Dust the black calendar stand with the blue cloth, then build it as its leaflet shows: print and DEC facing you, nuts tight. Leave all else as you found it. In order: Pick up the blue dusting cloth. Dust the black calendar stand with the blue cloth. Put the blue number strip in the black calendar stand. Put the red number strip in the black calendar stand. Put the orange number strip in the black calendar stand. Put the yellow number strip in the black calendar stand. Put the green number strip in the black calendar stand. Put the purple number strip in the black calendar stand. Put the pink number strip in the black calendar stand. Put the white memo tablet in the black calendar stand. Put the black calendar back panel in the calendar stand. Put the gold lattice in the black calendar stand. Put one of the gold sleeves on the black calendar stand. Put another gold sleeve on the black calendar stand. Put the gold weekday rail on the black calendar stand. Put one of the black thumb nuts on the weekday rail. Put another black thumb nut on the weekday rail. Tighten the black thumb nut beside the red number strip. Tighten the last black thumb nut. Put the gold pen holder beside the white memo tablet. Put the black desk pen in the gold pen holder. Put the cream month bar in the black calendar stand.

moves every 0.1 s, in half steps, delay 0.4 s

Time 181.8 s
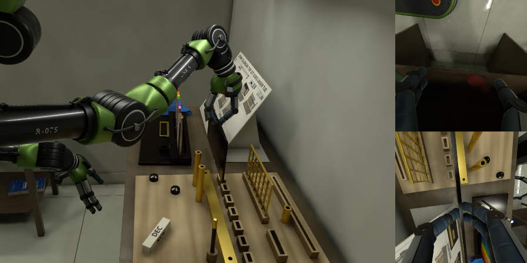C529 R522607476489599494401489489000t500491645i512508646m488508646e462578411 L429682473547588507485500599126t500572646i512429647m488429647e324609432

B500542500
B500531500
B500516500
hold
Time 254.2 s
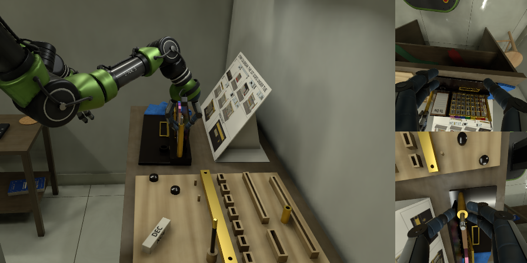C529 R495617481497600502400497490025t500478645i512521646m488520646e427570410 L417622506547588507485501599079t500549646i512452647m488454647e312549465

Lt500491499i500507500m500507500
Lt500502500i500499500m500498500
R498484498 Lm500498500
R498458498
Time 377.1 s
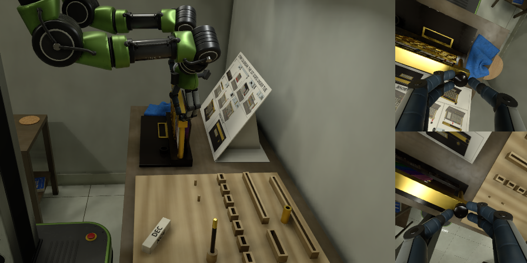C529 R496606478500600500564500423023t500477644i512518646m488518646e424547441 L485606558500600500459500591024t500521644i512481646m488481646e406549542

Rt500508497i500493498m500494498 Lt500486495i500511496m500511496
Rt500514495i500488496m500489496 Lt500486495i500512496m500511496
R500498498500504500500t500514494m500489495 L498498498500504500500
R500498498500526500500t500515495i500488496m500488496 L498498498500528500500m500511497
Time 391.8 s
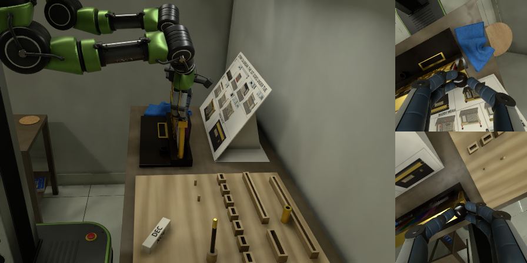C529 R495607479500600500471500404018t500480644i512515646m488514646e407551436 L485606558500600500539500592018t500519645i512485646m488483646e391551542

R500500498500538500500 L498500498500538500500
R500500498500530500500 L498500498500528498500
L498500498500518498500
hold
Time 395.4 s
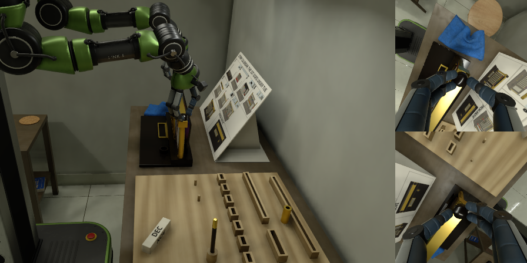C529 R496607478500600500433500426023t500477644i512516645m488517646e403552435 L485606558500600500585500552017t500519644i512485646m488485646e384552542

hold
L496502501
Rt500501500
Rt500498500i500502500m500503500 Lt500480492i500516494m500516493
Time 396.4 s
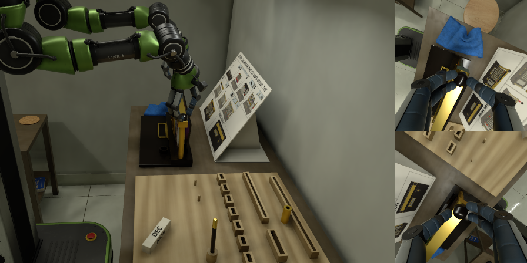C529 R496607478500600500433500426026t500475644i512518645m488519646e403552435 L485606558500600500591500542017t500518644i512485646m488485646e383552542

R500498500502450500500 L496502501500516502500
hold
R498498500500488500500m500501500
R498498500500496500500
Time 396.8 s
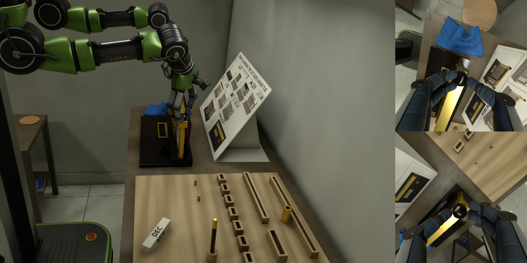C529 R495607478500600500451500413032t500475645i512524646m488524646e404552435 L485606558501600500593499536016t500518644i512485645m488486645e382552542

L496502503500502500500
hold
hold
L498498500500500500500
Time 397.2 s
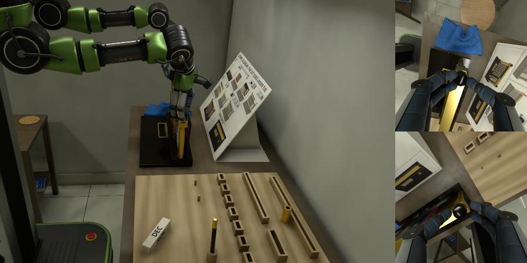C529 R496606478500600500467500406033t500474645i512525646m488525646e407551436 L485606558500600500595500531016t500518644i512485646m488486645e382552542

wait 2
L498500500
L498498500500500500500t500478491i500520491m500517493
Lt500485494i500519491m500515493
Lt500484493i500516493m500514494
L498504500
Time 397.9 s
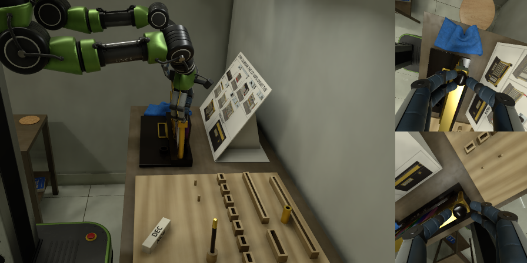C529 R496607478500600500467500406033t500474645i512525646m488525646e407551436 L485606558501600500595500531014t500516643i512484646m488486645e382552542

Lt500482491i500517492m500515493
Rt500508500i500491500m500492500 Lt500486494i500514494m500512495
Rt500502500i500498500m500499500 Lt500498499i500504498m500502499
R498500500t500511497i500491498m500492498 Lt500510503i500493500m500491501
Rt500519492i500487495m500487495 Lt500514504i500490501m500488502
R498500500500508500500t500525488i500482493m500482493 L496508503500490502500t500516504i500489501m500486502
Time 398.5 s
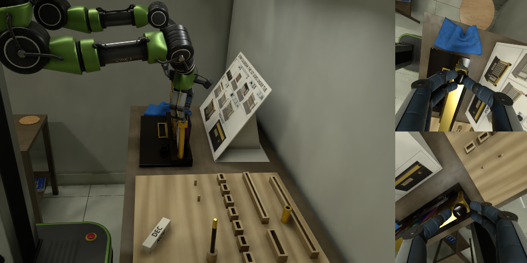C529 R496606478500600500467500406033t500474645i512525646m488525646e407551436 L485605558501600500595499531009t500512642i512485646m488487645e382552542

R498500498500520500500m500486495 L494510503498474502500t500514503i500493501m500492501
R497500496500530500500t500523489i500483493m500485495 L494506503500456500500t500505501i500497501m500497500
R497500496500536500500t500522490 L494504501500442500500t500499500
R495500497500536500500t500522491 L498500500500436500500i500501500m500501500
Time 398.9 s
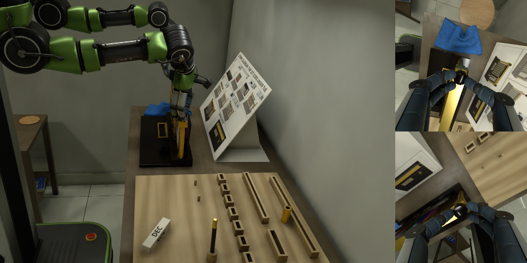C529 R496606479500600500467500406020t500480644i512517645m488517645e407551436 L485605558501600500595499531020t500518643i512481646m488481646e382552542

R495500497500536500500 L500500498500438500500
R495502497500528500500 L500498500502452500500
L500498498502470500500
Rt500514494i500489496m500488496
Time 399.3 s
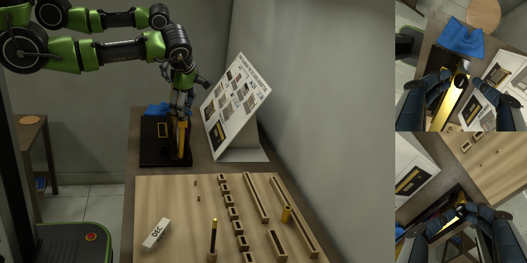C529 R496606479500600500455500411016t500482643i512516645m488516644e406552436 L485607558500600499587501548038t500529646i512474647m488474647e383552542

R495508497498504500500 L502498498m500503499
Rt500514494i500488495m500487495 Lm500504499
Lm500505499
Rt500515493i500486494m500486494 Lm500506499
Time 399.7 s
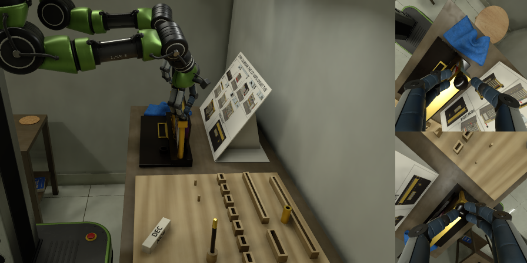C529 R496605479500600501442501419010t500488641i512514644m488515645e404552435 L484607558500600500570501571036t500527646i512475647m488472647e386552542

L504496497500492498500
L506494497500480498500m500507499
L507494495499476496500m500507498
L506494497500480498500m500508498
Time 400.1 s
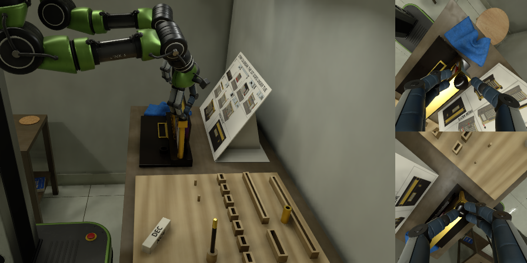C529 R496605479501600500441500419010t500488641i512514644m488515645e404552435 L484607558499600500569500573037t500527646i512475647m488472647e386552542

hold
L504496497m500508498
hold
hold
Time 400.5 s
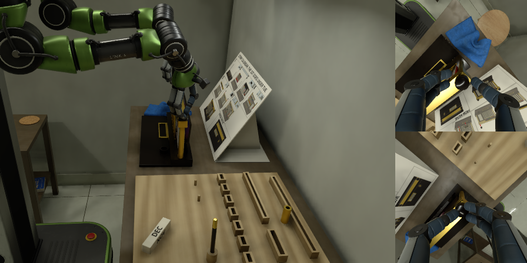C529 R496605479501600500441500420010t500488641i512514644m488515645e404552435 L485607558500600500563500578036t500527646i512475647m488472647e387552542

Lt500498500i500501500m500507498
L510494499t500494500i500505500m500502499
L518494497500504498500m500501500
L518494497500514498500t500500499i500505500
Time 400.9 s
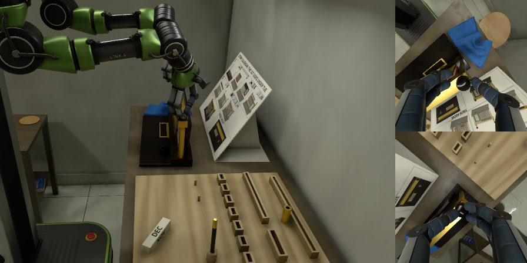C529 R496605479501600500440500420010t500488641i512514644m488515645e404552435 L485607558500600500559500581036t500527646i512475647m488474647e388552542

L514494496500524498500t500501499i500505500m500501499
L508496497500534498500i500505500m500502499
L500498498500538500500t500496499i500501499m500502499
L498498500500540500500t500490498i500504498m500507499
L498498500500538500500t500498500i500502500m500503500
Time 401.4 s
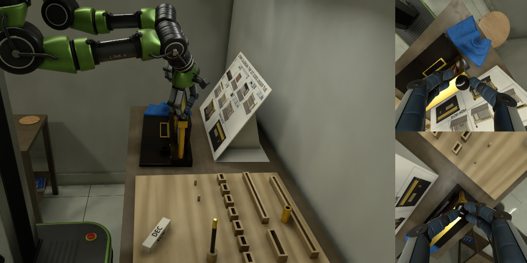C529 R496605479501600500440500420010t500488641i512514644m488515645e404552435 L486607558500600500561500579032t500524646i512479647m488471647e389552542

L498500500500536500500t500502501m500510501
L497500496500532500500t500496499i500502500m500502500
L497500496500524498500t500487495i500507497m500507497
Lt500479492i500513495m500510495
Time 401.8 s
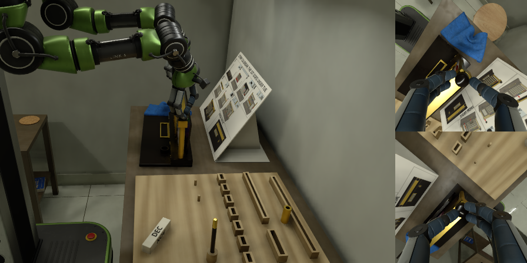C529 R496605479501600500440500420010t500488641i512514644m488515645e404552435 L488606558500600500575500566027t500523645i512483646m488475646e388552542

Li500512495
Lt500481493i500513495m500508498
Li500514495
hold
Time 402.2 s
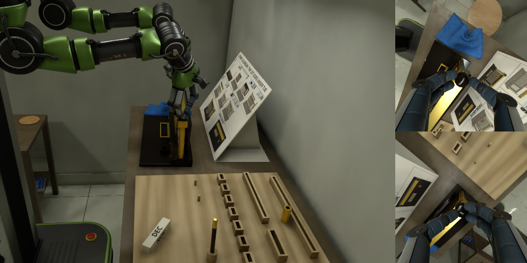C529 R496605479501600500440500420010t500488641i512514644m488515645e404552435 L488606558500600500585500552022t500522645i512485646m488481646e386552542

L495500497500502502500m500508497
L498500498500512502500
L498500498500522502500
L498500498500530500500
L498500498500532500500
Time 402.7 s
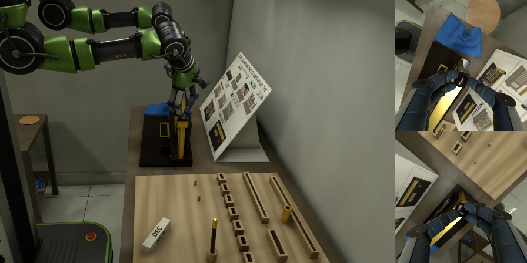C529 R496605479500600500440500420010t500488641i512514644m488515645e404552435 L488606558501600500587499550017t500519644i512486646m488484645e386552542

L498502498500526500500
hold
hold
hold
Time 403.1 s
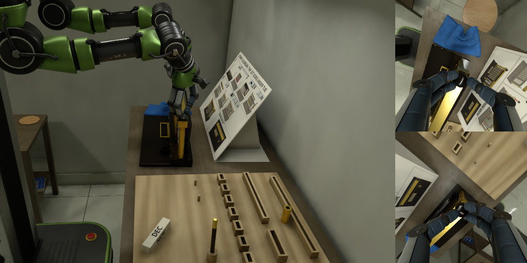C529 R496605479501600500440500420010t500488641i512514644m488515645e404552435 L488606559500600500592500540016t500519644i512487645m488484644e386552542

hold
hold
L498498498500500500500
hold
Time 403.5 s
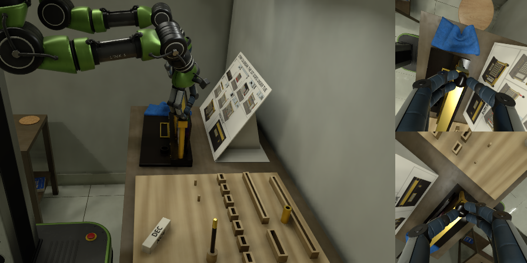C529 R496605479501600500440500420010t500488641i512514644m488515645e404552435 L488606559501600500595499532016t500518644i512487645m488484645e385552542

hold
hold
L498498498500500500500t500485494m500510497
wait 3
R494506497 Lt500490496i500509496m500507497
R494504497t500507497i500493497m500493497 Lt500497499i500502499m500502499
R494500497t500493503i500506501m500505501 Lt500501500i500499500m500499500
R494494497t500484504i500513502m500512502 L498496498t500503500i500498500m500498500
R497474496500496502500t500483504i500515502m500514502 L494474497498500500500t500504500i500497500m500497500
R506454497500490502500t500483504i500511502 L485448496498496498500t500504500i500495500m500495500
R528444496498470500500t500493501m500504500 L453424497493478493500t500508501i500488501m500492501
R546454494496450503500t500499500i500501500m500501500 L417416498488456488500m500493501
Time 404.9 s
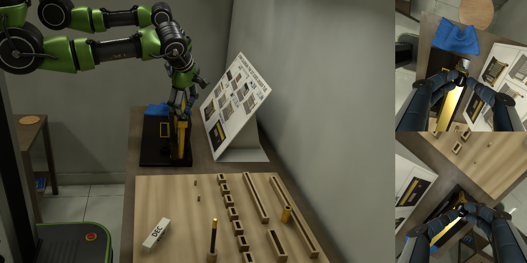C529 R496605479500600500440500420010t500487641i512514644m488515644e404552435 L488606559501600500595499533017t500518644i512486646m488483645e385552542

R559466490494432503500 L381420499486436484500t500505501m500494501
R567474487494424503500t500502500 L363430499483426480500i500496500
R569480486494420503500 L351448501483424478500m500498501
R569484486494420501500 L347466503483422478500
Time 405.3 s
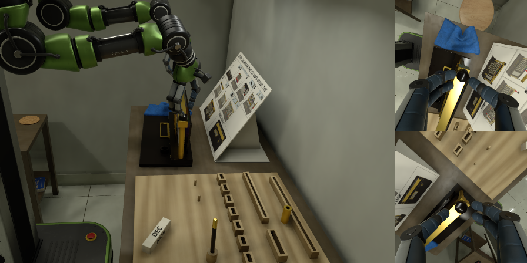C529 R497600478500600500444500417042t500469646i512528647m488528646e406552436 L486600558502600499594499535027t500523644i512481646m488478645e383552542

R566488485492418501500 L344486508483422478500t500501500i500499500
R566492485492420501500 L344500512483422478500
R564498481490420501500 L349510515484422476500
R562502481490420499500 L353518519486424476500
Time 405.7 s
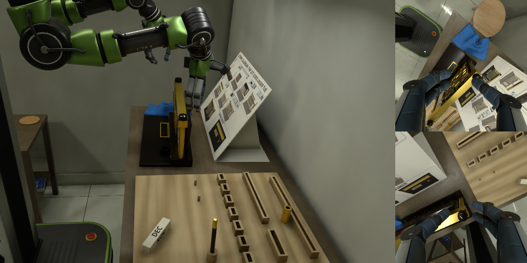C529 R507596476499600496479496402040t500471646i512528646m488528646e421549439 L467588558513599493575495566038t500528645i512473646m488473646e362550540

R559508476490420497500 L358522522486424476500
R557514474490420497500 L364524523488426475500
R552518468488420498500 L380524523491434477500
R550522465487420496500 L400520520495448480500
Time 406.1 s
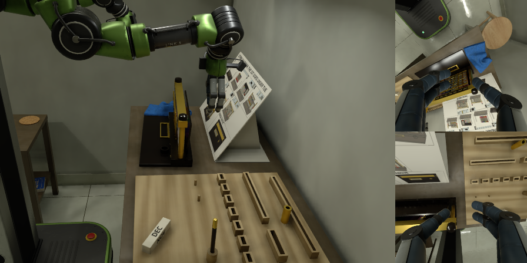C529 R518595474501600492523492403040t500471646i512527646m488528646e437542442 L443587559529595492540495591040t500529645i512473646m488472647e335540535

R547522459487420496500 L434514515498466488500
R544522455487420496500
R539518450485420496500
R537514444484420498500 L494500501
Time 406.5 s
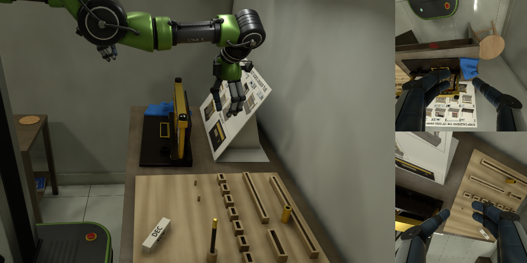C529 R527597470507599487562486423040t500471646i512527646m488528646e450534444 L422591563543590500501499600040t500529645i512472646m488472647e315525529

R532508441484420498500
R530502437484420498500
R529496433484420498500
R529492431482420499500
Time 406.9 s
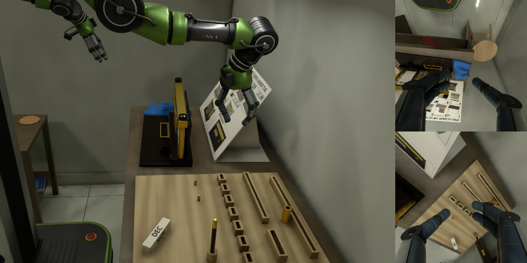C529 R535600463515598485588480457040t500471646i512528646m488528646e459527446 L415592565547588506486501599040t500529645i512472646m488472647e310519524

R529488431480420501500
R529488433480420501500
R529486435480420501500
R530486437482420501500
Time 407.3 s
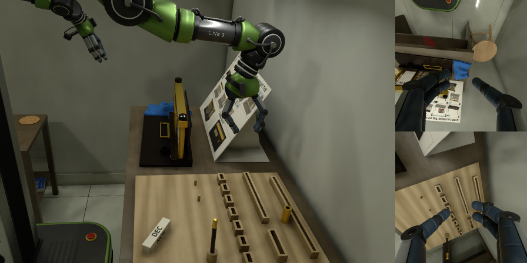C529 R540602453523596485597477500040t500471646i512528646m488528646e462523445 L414592565547588506486501599040t500529645i512472646m488472647e310518525

R530486441482420501500
R533486445482422501500
R535486449482422501500
R539488450482422501500
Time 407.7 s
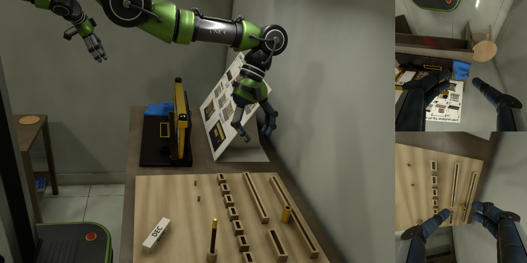C529 R546600443529595487588479543040t500471646i512528646m488528646e462524444 L414592565547588506486501599040t500529645i512472646m488472647e310519525

R544486451482420501500
R547480449482420499500
R550472442483420496500
R552466436487422496500
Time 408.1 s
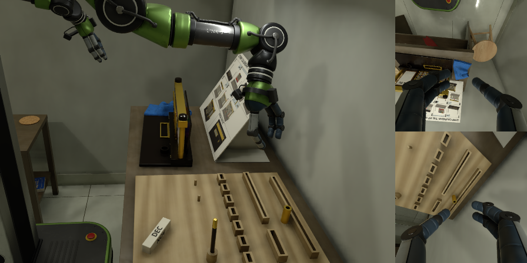C529 R551598434533594492562485577040t500471646i512528646m488528646e460527441 L414592565547588506486501599040t500529645i512472646m488472647e310519525

R549462434491428495500
R542462438493440495500
R528472456495460495500
R515482476
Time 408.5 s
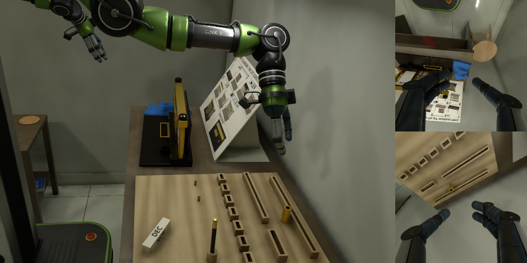C529 R560595425535594500518494598040t500471646i512528646m488528646e458528436 L414592565547588506486501599040t500529645i512472646m488472647e310519525

hold
hold
hold
hold
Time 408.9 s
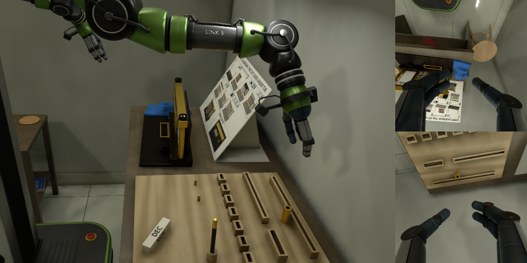C529 R566590417535593507488497599040t500471646i512528646m488528646e459528432 L414592565547588506486500599040t500529645i512472646m488472647e310519525

hold
hold
hold
L496500503
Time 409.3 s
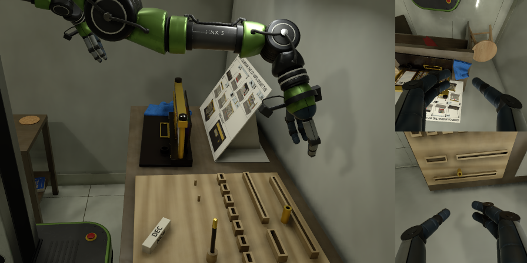C529 R567589416536593508485498599040t500471646i512528646m488528646e458528431 L414592565547588506486501599040t500529645i512472646m488472647e310519525

R496498503
hold
hold
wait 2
R498504500e500506498 L498506500e497506508
